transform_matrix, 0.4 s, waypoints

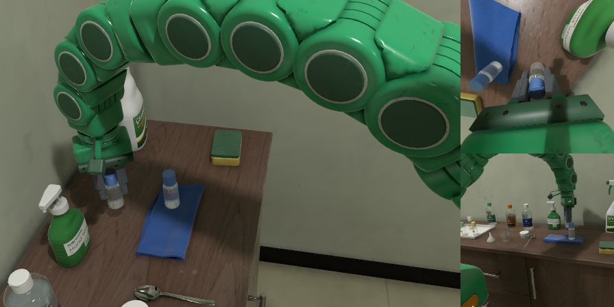R 318 700 879, 0 0 -100, -50 86 0, 29. Camera -236 378 1473, 75 13 -65, 17 -99 0
matrix: -0.865 -0.502 0.000 0.318 -0.502 0.865 0.003 0.700 -0.002 0.002 -1.000 0.879; gripper: 0.029

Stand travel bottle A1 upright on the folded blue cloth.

matrix: -0.865 -0.501 -0.003 0.284 -0.501 0.865 -0.010 0.618 0.007 -0.008 -1.000 0.879; gripper: 0.023
